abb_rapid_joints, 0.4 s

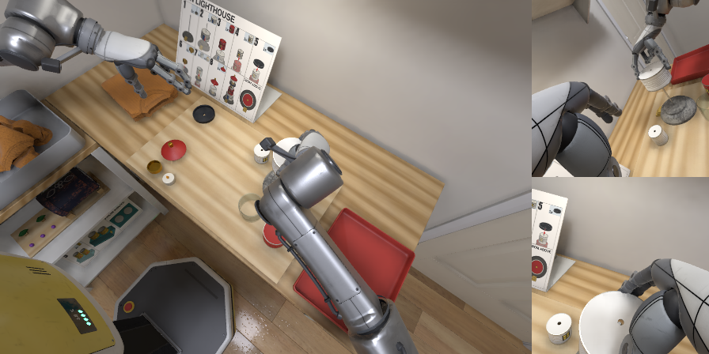R joints 50 55 -48 128 43 -75 86, 622 -123 1019, 3 39 -92, 100 -3 2, 93, tips 10 -3 134, 26 106 136, 7 107 135, -11 46 60. L joints 36 75 -20 138 81 -55 15, 532 205 1099, 17 -21 -96, -58 77 -27, 104, tips 9 10 133, 26 -112 135, 6 -113 135, -11 -43 72. Torso joints 721. Base. Camera 324 -247 1537, 36 24 -90, 60 -80 3
T_ROB_R: MoveAbsJ [49.6,54.8,-47.5,128.1,43.3,-74.6,85.8], vmax, fine, tool0;
T_ROB_R: g_MoveTo 93.3;
T_ROB_R: Set_thumb [9.7,-3.1,134.5];
T_ROB_R: Set_index [25.7,105.8,135.6];
T_ROB_R: Set_middle [7.3,107.0,135.2];
T_ROB_R: Set_ring [-11.0,46.5,60.3];
T_ROB_L: MoveAbsJ [35.5,74.6,-20.0,138.4,80.9,-55.3,15.4], vmax, fine, tool0;
T_ROB_L: g_MoveTo 103.7;
T_ROB_L: Set_thumb [8.7,10.2,133.0];
T_ROB_L: Set_index [25.9,-112.5,134.8];
T_ROB_L: Set_middle [6.5,-112.6,135.3];
T_ROB_L: Set_ring [-11.0,-43.1,71.6];
Set_torso [721.3];
Set_base [0.0,0.0,0.0];

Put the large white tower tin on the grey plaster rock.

T_ROB_R: MoveAbsJ [48.6,54.4,-48.0,127.8,42.0,-74.0,85.7], vmax, fine, tool0;
T_ROB_R: g_MoveTo 78.4;
T_ROB_R: Set_thumb [7.7,18.4,135.5];
T_ROB_R: Set_index [24.8,95.3,138.0];
T_ROB_R: Set_middle [7.7,96.2,135.4];
T_ROB_R: Set_ring [-11.0,45.9,60.5];
T_ROB_L: Set_thumb [8.8,9.9,133.1];
T_ROB_L: Set_ring [-10.7,-43.2,72.2];
